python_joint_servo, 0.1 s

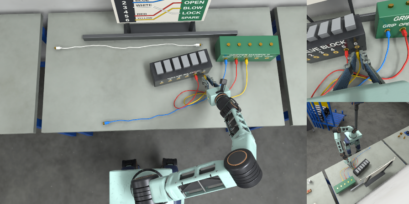R joints 79 54 36 108 -118 -18 -133, 529 -310 68, 71 17 -68, 24 -97 0, 14. Torso joints 424. Base. Camera 153 -28 1352, 20 -1 -98, -3 -100 0
arm.servo_j([1.373, 0.946, 0.634, 1.880, -2.051, -0.308, -2.314])
arm.gripper.move(0.014)
torso.move(0.424)
base.move(0.000, 0.000, 0.000)

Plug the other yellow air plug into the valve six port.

arm.servo_j([1.362, 0.951, 0.637, 1.872, -2.044, -0.297, -2.310])
arm.gripper.move(0.000)
